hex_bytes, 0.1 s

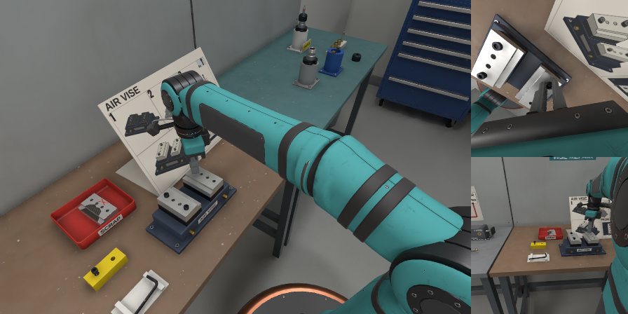R -109 555 555, 0 100 0, -31 0 95, 12. Camera 1525, 0 68 73, 100 0 0

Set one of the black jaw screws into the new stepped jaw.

8007F68027FD7FFA97FFF
